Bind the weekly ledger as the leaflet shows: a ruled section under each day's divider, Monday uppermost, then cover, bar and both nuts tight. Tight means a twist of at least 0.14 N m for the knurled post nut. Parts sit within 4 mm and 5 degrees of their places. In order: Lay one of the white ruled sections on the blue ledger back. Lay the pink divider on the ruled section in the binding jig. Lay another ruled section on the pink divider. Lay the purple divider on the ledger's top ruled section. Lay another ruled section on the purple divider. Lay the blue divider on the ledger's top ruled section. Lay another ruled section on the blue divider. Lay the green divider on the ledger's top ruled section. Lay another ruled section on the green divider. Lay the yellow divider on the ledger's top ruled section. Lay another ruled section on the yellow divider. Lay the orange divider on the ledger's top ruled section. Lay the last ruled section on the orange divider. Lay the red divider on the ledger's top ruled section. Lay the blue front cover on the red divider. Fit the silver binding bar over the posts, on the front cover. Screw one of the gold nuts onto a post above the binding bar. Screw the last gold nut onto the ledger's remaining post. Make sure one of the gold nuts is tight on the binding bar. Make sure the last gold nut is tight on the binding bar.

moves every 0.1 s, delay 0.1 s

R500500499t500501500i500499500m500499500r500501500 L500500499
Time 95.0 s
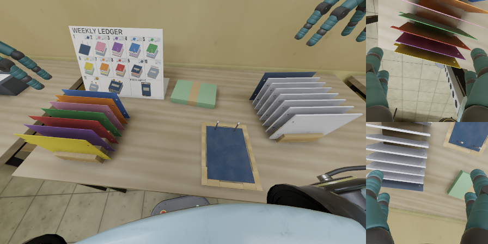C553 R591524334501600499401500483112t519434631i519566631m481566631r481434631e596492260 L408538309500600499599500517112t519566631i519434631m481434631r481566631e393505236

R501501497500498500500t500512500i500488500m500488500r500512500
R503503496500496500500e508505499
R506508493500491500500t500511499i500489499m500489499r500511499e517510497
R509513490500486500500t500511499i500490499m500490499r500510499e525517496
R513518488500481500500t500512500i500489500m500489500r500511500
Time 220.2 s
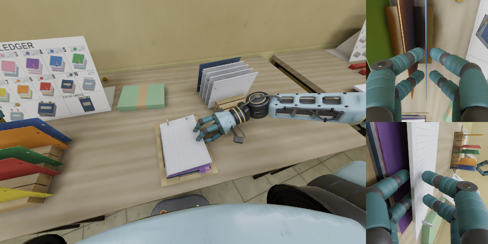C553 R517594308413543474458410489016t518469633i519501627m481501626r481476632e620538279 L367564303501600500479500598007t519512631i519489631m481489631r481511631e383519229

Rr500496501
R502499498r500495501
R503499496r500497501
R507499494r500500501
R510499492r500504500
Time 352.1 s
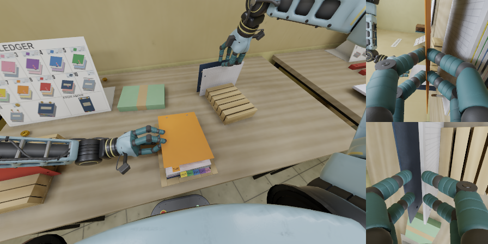C553 R552566381490595531531532410012t518473631i519501627m481502627r481474632e594515296 L486587300597500523503599489000t518505630i519494630m481495630r481506630e386533260

L500503499498500500500
L500504499498500500500
hold
L499502499
L499501499499500500500
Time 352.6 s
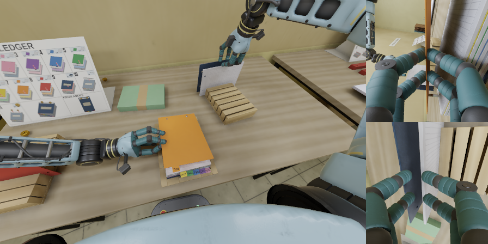C553 R552566381490595531531532410012t518473631i519501627m481502627r481474632e594515296 L486589300597501523502599487000t518505630i519494630m481495630r481506630e387533261

hold
L500500499
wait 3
L500499500499500500500
L500498500497500500500
L500497500496500500500
L500497500495500501500
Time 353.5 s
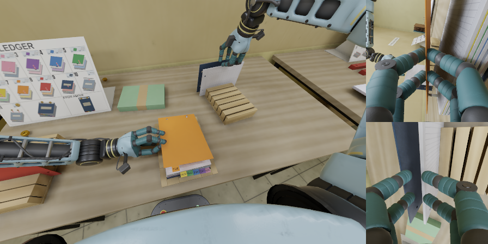C553 R552566381490595531531532410012t518473631i519501627m481502627r481474632e594515297 L486589300597501522502599484000t518505630i519494630m481495630r481506630e387533261

L500497500495500501500
hold
L501498500497500500500
hold
hold
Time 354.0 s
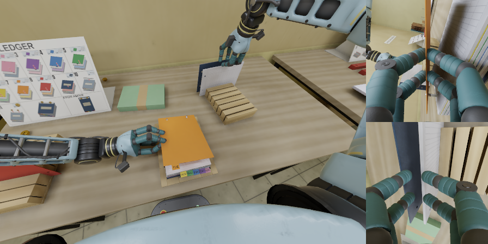C553 R552566381490595531531532410012t518473631i519501627m481502627r481474632e594515297 L486588300597503522502598479000t518505630i519494630m481495630r481506630e387531261

hold
L500499499500501502500t500485493i500526482m500527482r500476485
L500499499499501505500t500495498i500510495m500510495r500491496
L500499498498501509500t500501500i500499500m500499500r500501500
L500499497497501512500t500503500i500497500m500497500r500503500
L500498496497501514500t500505500i500495500m500496500r500505500
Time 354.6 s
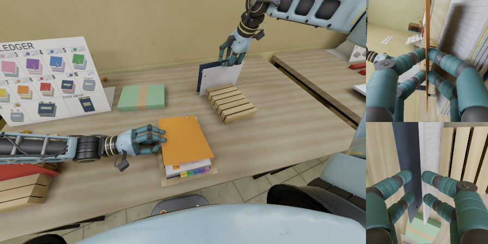C553 R552566381490595531531532410012t518473631i519501627m481502627r481474632e594515296 L486588300597509521496597477000t518507631i519492631m481492631r481507630e388527260

L500498496497501515500t500506500i500494500m500494500r500506500
L500498495497502515500t500506500e508474491
L499497494497503515500t500505500r500503501e508476491
L498498494497503515500t500502501e508478490
L498498493498503514500t500499501
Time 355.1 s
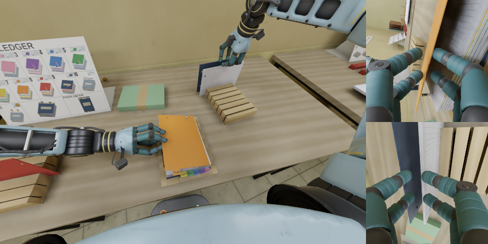C553 R552566381490595531531532410012t518473631i519501627m481502627r481474632e594515296 L486588299594530518476593474014t518516631i519486631m481486631r481513631e391517256

L497499493498503512500t500498500e510480493
L497499492499504509500
L496499491499505507500e507487496
L495499490499505506500
L494499491499505505500
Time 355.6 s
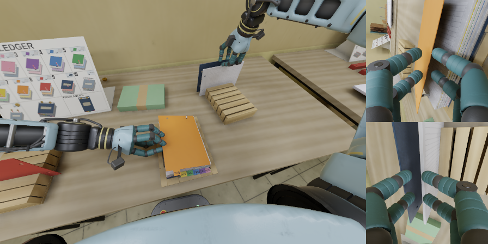C553 R551566381490595531531532410012t518473631i519501627m481502627r481474632e594515296 L484588296589543513461588473012t518514631i519486631m481486631r481514631e394510253

L492499491500506504500e506490496
L489499493500507503500
L486500494500508502500e502495496
L486500496500507502500
L489500497500506502500e499500497
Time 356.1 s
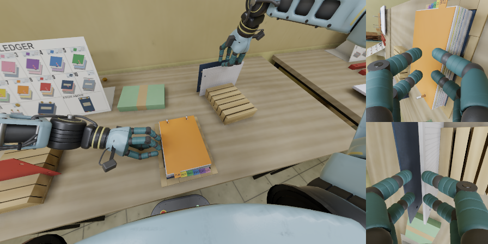C553 R552566381490595531531532410012t518473631i519501627m481502627r481474632e594515296 L480588293588547505455586477012t518514631i519486631m481486631r481514631e396506251

L493500497
hold
hold
hold
hold
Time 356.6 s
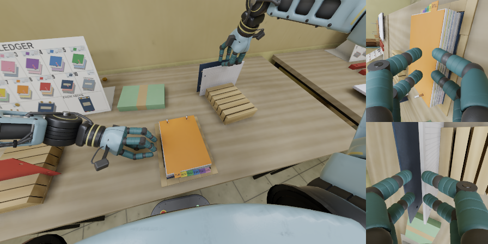C553 R552566381490595531531532410012t518473631i519501627m481502627r481474632e594515296 L478587292587549501453585478012t518514631i519486631m481486631r481514631e396506251

L499495500501502501500t500498499i500503499m500504498r500496498
L498491501503504502500t500492497i500511496m500512495r500487495e504494498
L495482503505509505500t500497499i500504499m500505498r500495498e507489494
L493476506507513507500t500492497i500511495m500512495r500488495e509486492
L492470508509516509500t500500501i500500501m500500501r500499500e511485490
L492467508510517510500t500495499i500508497m500508497r500491497e511486491
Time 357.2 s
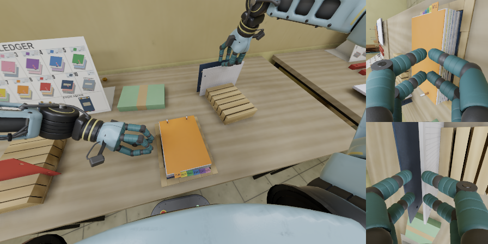C553 R552566381490595531531532410012t518473631i519501627m481502627r481474632e594515296 L476582294584553496447584488000t518507629i519494628m481494628r481506628e399502248

L491465508511518511500t500504502i500495503m500495502r500505502e509488492
L489465508511519511500m500495502r500506502e506491493
L486466507511519511500e502495494
L481469504511519511500e498500494
L474474499511518511500r500501501e490506491
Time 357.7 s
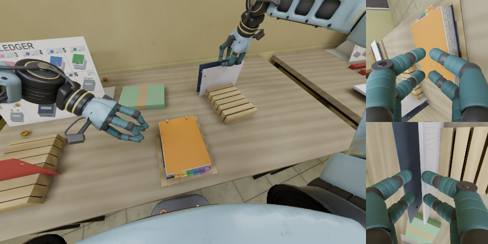C553 R551566381490595531531532410012t518473631i519501627m481502627r481474632e594515296 L472569297573567485435575515005t518511631i519490631m481489631r481511630e401499244

L467480494511518511500e484512489
L462484490511519511500e478517487
L459487488511519511500
L458489487510519511500e485513484
L458490486510519511500
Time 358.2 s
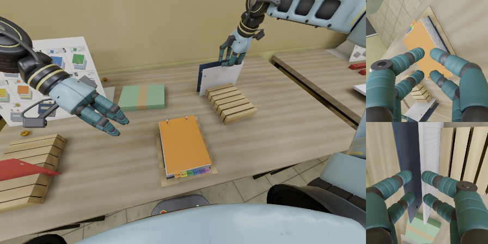C553 R552566381490595531531532410012t518473631i519501627m481502627r481474632e594515296 L458562295557579480432560543006t518511631i519489631m481488631r481512631e394504238

L458489485510519511500
L458489485510519512500
L457489485510519512500
L457489486511519512500
L457490487511519511500e494506480
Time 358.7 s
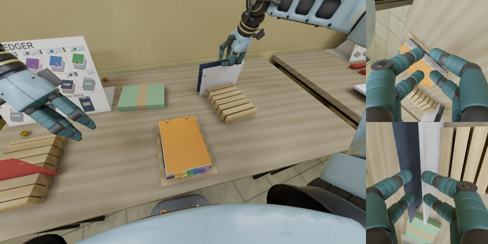C553 R552566381490595531531532410012t518473631i519501627m481502627r481474632e594515297 L440557290539590480438542566006t518511631i519489631m481488631r481512631e390507229

L457491487510519512500
L457491486510520512500
L457491485510519512500
L453493485509518511500
L448496484508516510500e488526479
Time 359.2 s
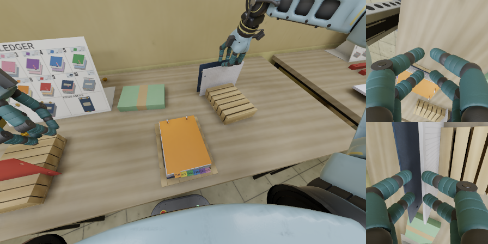C553 R552566381490595531531532410012t518473631i519501627m481502627r481474632e594515297 L422554285521597487453522585006t518511631i519489631m481488631r481512631e386513220

L442500483507514508500e492523475
L438503482505512507500e499514470
L436505481505510506500e508501466
L435506479504510507500e516489465
L435507478505509507500e518488467
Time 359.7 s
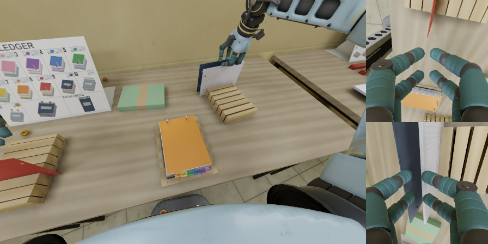C553 R552566381490595531531532410012t518473631i519501627m481502627r481474632e594515297 L398554279510599494466510594006t518511631i519489631m481488631r481512631e386519208

L435507477504509507500
L439509479504508506500
L446513482504508505500
L460519486503506504500
L475523490
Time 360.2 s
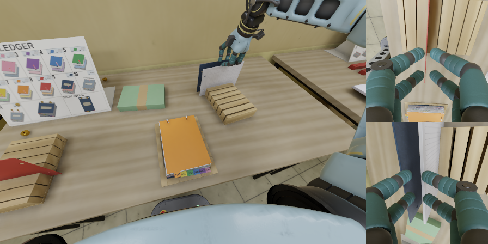C553 R552566381490595531531532410012t518473631i519501627m481502627r481474632e594515297 L374558272503600499476501597006t518511631i519489631m481488631r481512631e389519199

L489521494
L497518497
L500511499500501501500
hold
hold
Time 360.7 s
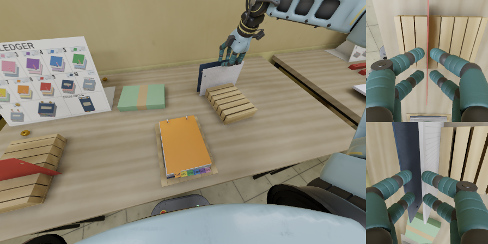C553 R552566381490595531531532410012t518473631i519501627m481502627r481474632e594515297 L369565271501600500479500598006t518511631i519489631m481488631r481512631e389520198

hold
hold
R501503499
R501507499
R502515499
R502520499
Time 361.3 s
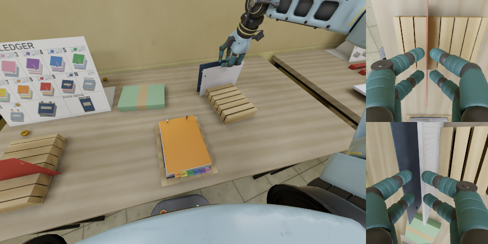C553 R552568381490595531531532410012t518473631i519501627m481502627r481474632e594516297 L369565271501600500479500598006t518511631i519489631m481488631r481512631e389520198

R501520499
R501517498
R501511498
R501506498
hold
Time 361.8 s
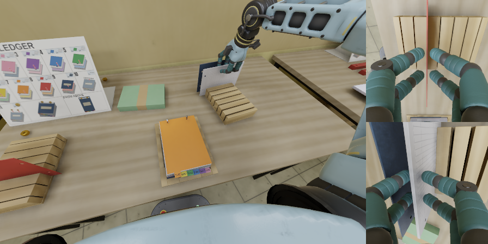C553 R552574381490595531531532410012t518473631i519501627m481502627r481474632e595517297 L369565271501600500479500598006t518511631i519489631m481488631r481512631e389520198

hold
hold
Rt500509500i500496497m500495496r500508500
Rt500514500i500496496r500509500
Rt500514500r500509500
Rt500515499m500498498r500510499
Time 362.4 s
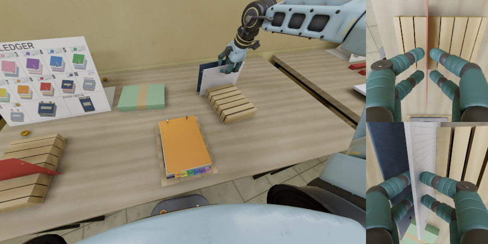C553 R552574381490595531531532410000t518482632i519499625m481499625r481481632e595517297 L369565271501600500479500598006t518511631i519489631m481488631r481512631e389520198

Rt501516497i500496496m500496496r500510498
Rt501517495i500494495m500494495r500511497
R501500498500500500500i500492494m500491494
Rt500514495i500489492m500488492
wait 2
R501497498
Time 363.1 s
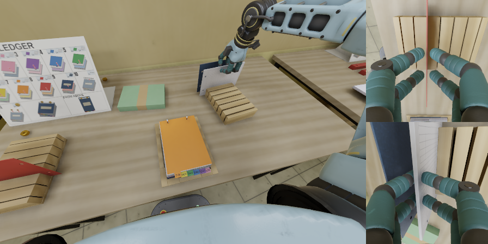C553 R552574381490594531531533411000t519486633i519500624m481500624r481485632e595517297 L369565270501600500479500598006t518511631i519489631m481488631r481512631e389520197

R502492498
R502483499
R501471499
R500461498 L501499498
R499456498
R499457495498502501500
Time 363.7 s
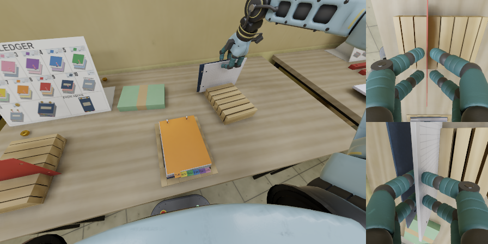C553 R552565381490595531531533411000t519486633i519500624m481499624r481485632e594514296 L369565271501600500479500598006t518511631i519489631m481488631r481512631e389520197

R497462490496504502500
R495473483493507503500i500494499m500497499
R493485475490509505500i500493499m500495499
R492494470487511506500i500493499m500494498
R491499467485512507500m500492497e506501497
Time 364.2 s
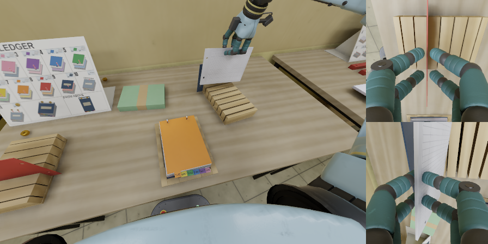C553 R550554376488596525523527406000t519487633i519501625m481499624r481484632e592510294 L369565271501600500479500598006t518511631i519489631m481488631r481512631e389520197

R491500466484513508500i500491496m500491495
R490500465484514508500i500489494m500490494r500510496
R490500465484514508500
R490501465484513508500
R490503465484513508500
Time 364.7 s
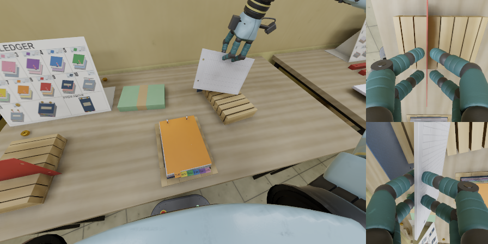C553 R546554363481598508504508400000t519487633i519500625m481498624r481483632e595511292 L369565271501600500479500598006t518511631i519489631m481488631r481512631e389520197

R490503466484513508500
R489505468484513508500
R489506470484513509500
R489507474484513509500
R489507476484514508500
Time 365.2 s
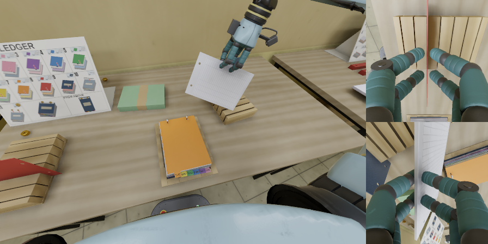C553 R541556350470595492486487402000t519487633i519500625m481497624r481483632e600512290 L369565271501600500479500598006t518511631i519489631m481488631r481512631e389521198

R489508478484514508500
R488509478484514508500
R488509478484513509500
R488509477484513508500
R489510477485513508500
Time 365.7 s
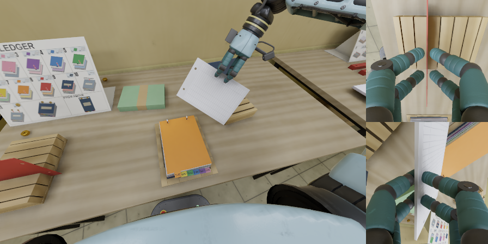C553 R536559341457588479471465411000t519487633i519500625m481497624r481483632e603515289 L369565271501600500479500598006t518511631i519489631m481488631r481512631e389521198

R489510477485513508500e514514496
R489509478485513509500
R488508478484513509500
R488509478484513508500
R488509477484514508500
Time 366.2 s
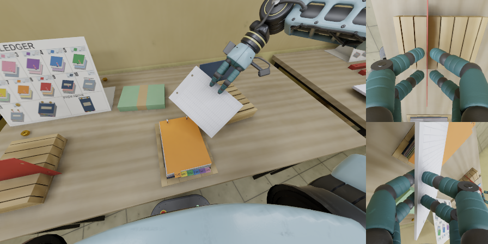C553 R530563333443577471461444427000t519487633i519500625m481497624r481483632e609520287 L369565271501600500479500598006t518511631i519489631m481488631r481512631e389521198

R489509476485514508500
R489509476485513508500
R489509477485513508500
R488509477485513508500
R488509477485513509500
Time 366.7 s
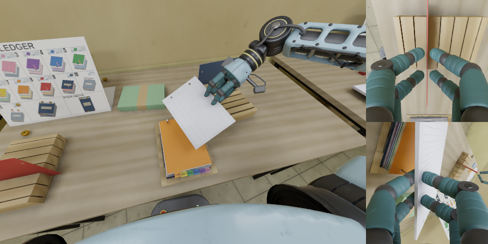C553 R525567324430564468456427448000t519487633i519500625m481497624r481483632e614525283 L369565271501600500479500598006t518511631i519489631m481488631r481512631e389521198

R488508477485513509500
R489510478485513508500
R491512479485512508500
R493517480487511507500
R494521481488511506500
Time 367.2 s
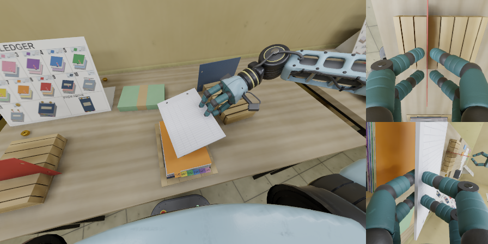C553 R520571315418549470458414472000t519487633i519500625m481497624r481483632e620533278 L369565271501600500479500598006t518511631i519489631m481488631r481512631e389521198

R495524482489510506500
R496524483490509505500
R497521486492507504500
R498516490494505503500
hold
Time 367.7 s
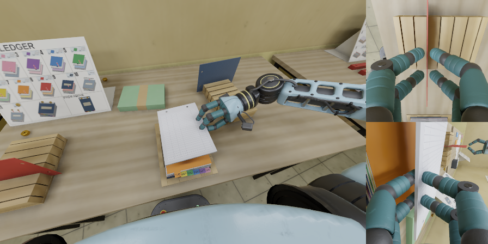C553 R518580309412539474462408490000t519487633i519500625m481497624r481483632e623540275 L369565271501600500479500598006t518511631i519489631m481488631r481512631e389521198

R500504497
R501501498
hold
hold
hold
R501504499500499501500
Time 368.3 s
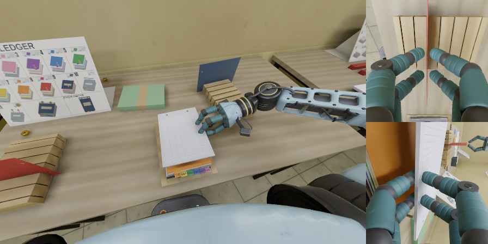C553 R518582308411538475463408493000t519487633i519500625m481497624r481483632e623541274 L369565271501600500479500598006t518511631i519489631m481488631r481512631e389521198

R501508499501499502500
R501512499501498503500
R501513499
hold
R501505499
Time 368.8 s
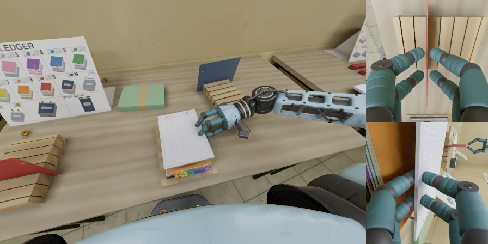C553 R518586308410536474465407491000t519487633i519500625m481497624r481483632e623541276 L369565271501600500479500598006t518511631i519489631m481488631r481512631e389521198

hold
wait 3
R501500500
R500502500
R500504500
R500505500
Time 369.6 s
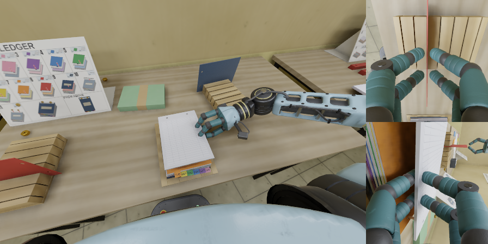C553 R518587308410536474465407491000t519487633i519500625m481497624r481483632e622541277 L369565271501600500479500598006t518511631i519489631m481488631r481512631e389521198

R500506499
R501506499
R501505499
hold
hold
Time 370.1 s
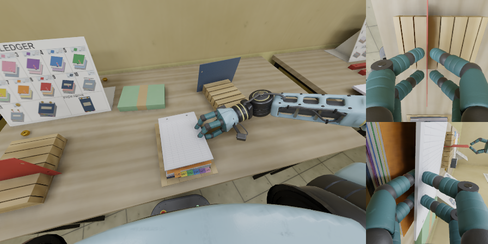C553 R518589308410536474465407491000t519487633i519500625m481497624r481483632e622541277 L369565271501600500479500598006t518511631i519489631m481488631r481512631e389521198

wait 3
R501499499499500500500
R501498500498500499500
R500498500497499498500
R500498500496499497500
R500498500496499497500
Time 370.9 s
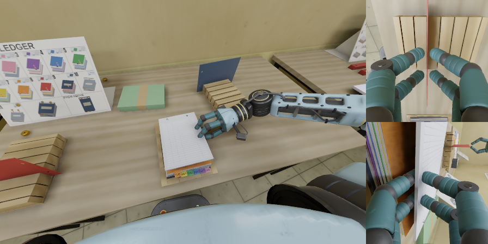C553 R518589308411537473464407493000t519487633i519500625m481497624r481483632e621540279 L369565271501600500479500598006t518511631i519489631m481488631r481512631e389521198

R500498499497500498500
R500498499498500499500
hold
hold
hold
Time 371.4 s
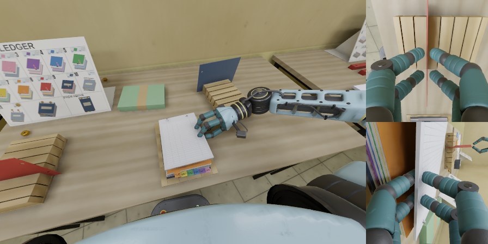C553 R518589308412538471461408496000t519487633i519500625m481497624r481483632e620539279 L369565271501600500479500598006t518511631i519489631m481488631r481512631e389521198

Rt500497499i500506504m500507505r500496500
Rt500489498i500508504m500510505r500493500
Rt500492497i500510505m500513506r500492500
Rt500491497i500507504m500510505r500496500
Rt500490499i500502502m500504503r500501500
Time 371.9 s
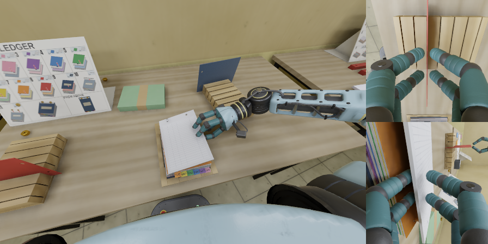C553 R518589308412538471462408496016t519477631i519509630m481508630r481476632e620539279 L369565271501600500479500598006t518511631i519489631m481488631r481512631e389521198

Rt500497501i500499500m500500501r500503499
R501500499500500499500t500504501i500498500m500498500r500503499
Rt500507501
Rt500505500
R500500499500500500500
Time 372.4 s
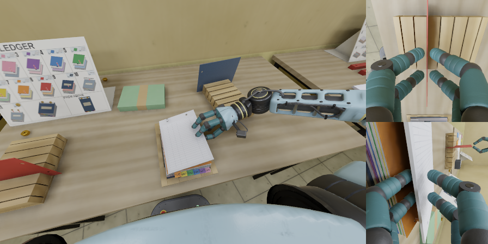C553 R518589308412539471461408496013t519478632i519508631m481508631r481479632e620538279 L369565271501600500479500598006t518511631i519489631m481488631r481512631e389521198

hold
hold
R501499499
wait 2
R503500498
R505500497t499502499
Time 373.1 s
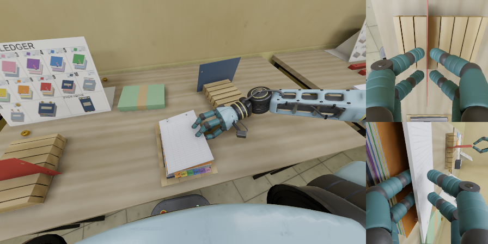C553 R518589308412538471461408497014t519478631i519508631m481508631r481479631e621538279 L369565271501600500479500598006t518511631i519489631m481488631r481512631e389521198

R509499494
R512499491t499503499
R514499490
R514499490t500502499
R514499490t501500500
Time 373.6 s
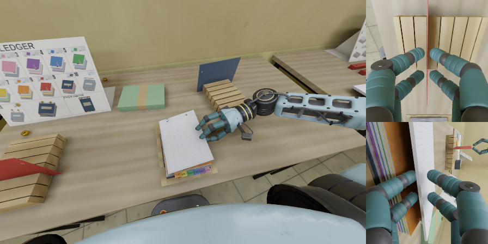C553 R522589306412538471461408496011t518480630i519508631m481508631r481479631e624543273 L369565271501600500479500598006t518511631i519489631m481488631r481512631e389521198

R514499489t502499501
R516499491t503497501
R517498492t501498501
R516497495t499499500e504534476
R514497497t498501500
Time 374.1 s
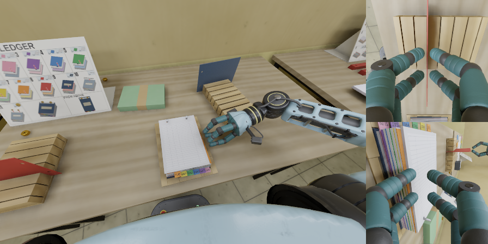C553 R528588303412538471461408497013t520478631i519508631m481508631r481479631e627555263 L369565271501600500479500598006t518511631i519489631m481488631r481512631e389521198

hold
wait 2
R501500499
hold
hold
R503493499
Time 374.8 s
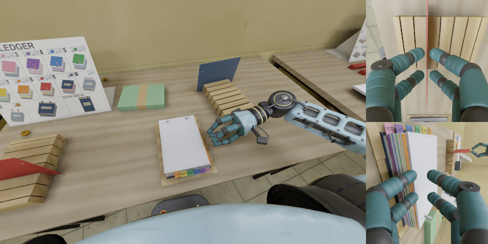C553 R530588302412538471461408497012t518479631i519508631m481508631r481479631e627559260 L369565271501600500479500598006t518511631i519489631m481488631r481512631e389521198

R505485500
R509474501501499500500
R512467503502497499500
R515467505505494498500
R516472506508490497500
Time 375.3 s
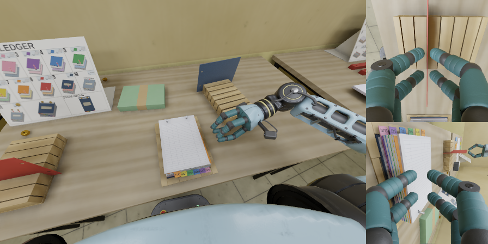C553 R534579303414540470460409494012t518479631i519508631m481508631r481479631e627561259 L369565271501600500479500598006t518511631i519489631m481488631r481512631e389521198

R516481507511486496500
R516488507513484495500
R516491507514483494500
R516493507514483494500
R517493507514483494500
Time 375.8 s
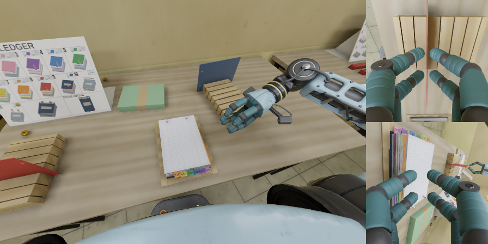C553 R540573306424552461457415470012t518479631i519508631m481508631r481479631e627549266 L369565271501600500479500598006t518511631i519489631m481488631r481512631e389521198

R517493507514482494500
R518493507515482494500
R518493508515482493500
R518493508515483493500
R517493508514483493500
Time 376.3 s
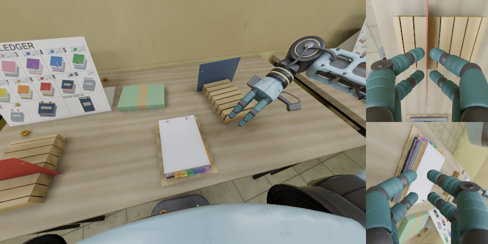C553 R547571310439566456461427444012t518479631i519508631m481508631r481479631e624538271 L369565271501600500479500598006t518511631i519489631m481488631r481512631e389521198

R516493508514483494500
R516494508514483494500
R517494507515482494500
R518494507515482493500
R518494507515482493500
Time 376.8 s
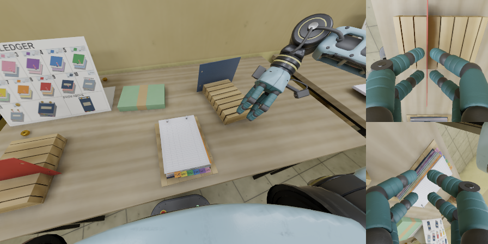C553 R554568313456579458471443423012t518479631i519508631m481508631r481479631e622531273 L369565271501600500479500598006t518511631i519489631m481488631r481512631e389521198

R517494507514483493500
R517494506514483493500
R517494506514483493500
R518494506515483493500e500498500
R518494507515482494500
